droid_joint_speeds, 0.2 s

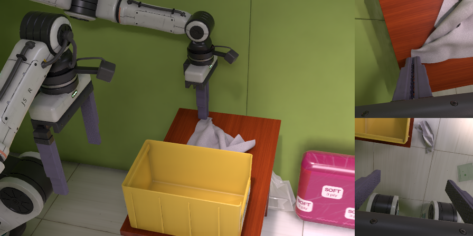R joints 61 3 -65 100 63 -115 84, 371 32 553, 0 0 -100, 0 -100 0, 128. L joints 39 48 -38 61 58 -81 -4, 495 477 364, 1 0 -100, -8 -100 0, 3. Torso joints 10. Camera 752 -518 1107, -26 76 -59, 96 28 -6

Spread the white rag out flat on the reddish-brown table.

[0.00, 0.00, 0.00, 0.00, 0.00, 0.00, 0.00, 0.00, 0.01, 0.00, 0.00, -0.01, 0.00, 0.00, -0.01, 0.95, 0.000]
